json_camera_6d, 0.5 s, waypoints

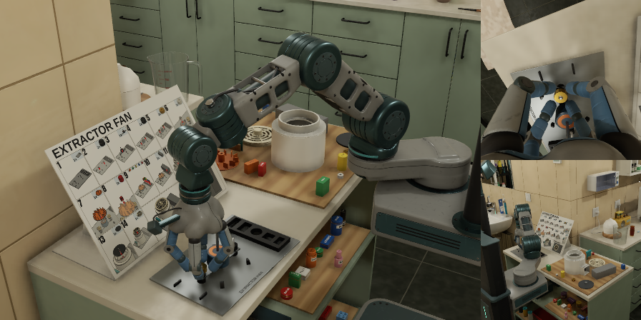R -81 209 1188, 2 88 48, 7 -48 88, 31, tips 0 -25 157, 25 0 157, 0 25 157, -25 0 157. Base. Camera 797, -1 -88 -47
{"arm": {"position": [-0.081, 0.209, 1.188], "rotation": [-0.998, -0.011, 0.069, 0.066, -0.478, 0.876], "gripper": 0.031, "thumb": [0.000, -0.025, 0.157], "index": [0.025, 0.000, 0.157], "middle": [0.000, 0.025, 0.157], "ring": [-0.025, 0.000, 0.157]}, "base": [0.000, 0.000, 0.000]}

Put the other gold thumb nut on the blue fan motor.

{"arm": {"position": [-0.077, 0.144, 1.156], "rotation": [-0.990, 0.079, -0.121, -0.144, -0.469, 0.872], "gripper": 0.034, "thumb": [0.000, -0.027, 0.157], "index": [0.027, 0.000, 0.157], "middle": [0.000, 0.027, 0.157], "ring": [-0.026, 0.000, 0.157]}, "base": [0.000, 0.000, 0.000]}
